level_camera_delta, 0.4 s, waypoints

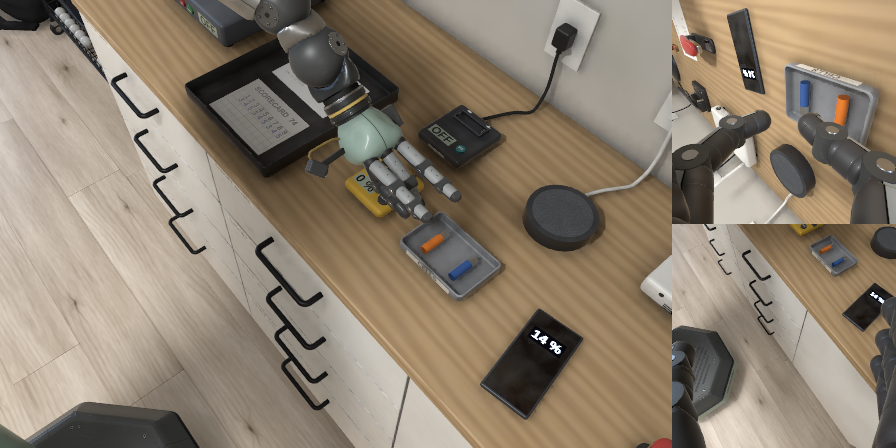R 33 472 79, -4 62 78, 99 -8 12, 126, tips 0 -75 145, 23 74 147, 0 74 147, -23 74 147. L 91 665 495, 51 66 -55, -32 74 59, 19, tips 0 19 145, 23 -98 134, 0 -17 146, -23 -98 134. Camera 784, -1 82 58, 100 1 0

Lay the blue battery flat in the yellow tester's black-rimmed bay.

R500500500500500500500 L536525469541485518501t500500500i500497497m500499500r500497497
